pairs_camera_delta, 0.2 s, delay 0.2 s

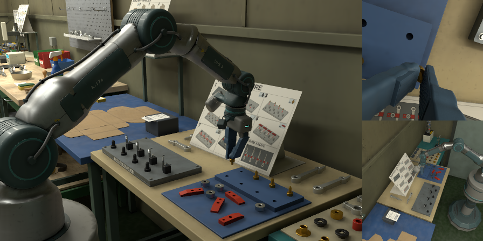R 164 113 1355, -4 93 38, -54 -34 77, 7. Base. Camera 560, -3 -96 -28

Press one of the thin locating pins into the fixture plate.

position x=-100 y=-25 z=+24 rotation rx=-0.2 ry=-0.1 rz=+0.1 grip=-1 | base forward=+0 left=+0 turn_left=+0.0
